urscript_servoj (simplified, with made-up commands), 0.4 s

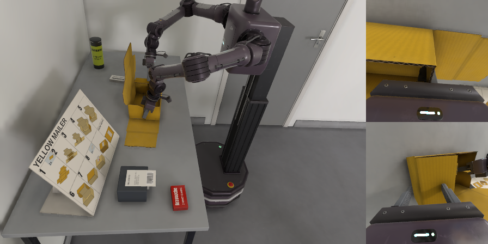R joints 84 46 -103 92 -49 14 142, 516 -113 113, 4 50 -87, 6 87 50, 75. L joints 86 29 -118 90 -50 -18 146, 534 130 30, 30 -2 -95, 5 100 0, 2. Torso joints 776. Base. Camera 498 1140 855, -13 -75 -64, -99 8 11
right: servoj([1.4703, 0.8016, -1.8032, 1.6057, -0.8635, 0.2489, 2.4763])
right: rq_move(81)
left: servoj([1.4979, 0.5128, -2.0629, 1.5707, -0.8706, -0.3142, 2.5450])
left: rq_move(249)
set_torso([0.776])
set_base([0.000, 0.000, 0.0000])

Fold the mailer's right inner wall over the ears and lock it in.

right: servoj([1.5402, 0.4737, -1.9131, 1.4517, -1.0816, 0.0932, 2.6360])
right: rq_move(95)
left: servoj([1.4730, 0.4953, -2.0735, 1.5420, -0.8457, -0.3347, 2.5489])
left: rq_move(254)
